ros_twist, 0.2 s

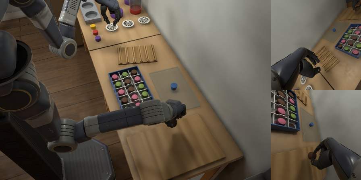R 514 -201 95, 26 -19 -95, 66 75 3, 13, tips 15 27 124, 15 65 126, 6 43 69, -10 40 62, -22 40 56. L 399 324 211, 0 0 -100, -94 33 0, 13, tips 15 -33 124, 24 -61 126, 6 -61 126, -10 -40 66, -22 -39 59. Base. Camera 249 -578 852, 18 59 -79, 96 -29 0

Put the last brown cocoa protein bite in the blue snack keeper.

right_twist: {linear: {x: -0.077, y: 0.248, z: 0.014}, angular: {x: 0.00, y: 0.00, z: 0.00}}
right_gripper: {position: 0.000}
right_thumb: {thumb_x: 0.000, thumb_y: 0.000, thumb_z: 0.000}
right_index: {index_x: 0.000, index_y: 0.000, index_z: 0.000}
right_middle: {middle_x: 0.000, middle_y: 0.000, middle_z: 0.000}
right_ring: {ring_x: 0.000, ring_y: 0.000, ring_z: 0.000}
right_little: {little_x: 0.000, little_y: 0.000, little_z: 0.000}
left_twist: {linear: {x: -0.002, y: 0.001, z: 0.000}, angular: {x: 0.00, y: 0.00, z: 0.00}}
left_gripper: {position: 0.013}
left_thumb: {thumb_x: 0.000, thumb_y: 0.000, thumb_z: 0.000}
left_index: {index_x: 0.000, index_y: 0.000, index_z: 0.000}
left_middle: {middle_x: 0.000, middle_y: 0.000, middle_z: 0.000}
left_ring: {ring_x: 0.000, ring_y: 0.000, ring_z: 0.000}
left_little: {little_x: 0.000, little_y: 0.000, little_z: 0.000}
cmd_vel: {linear: {x: 0.000, y: 0.000}, angular: {z: 0.00}}
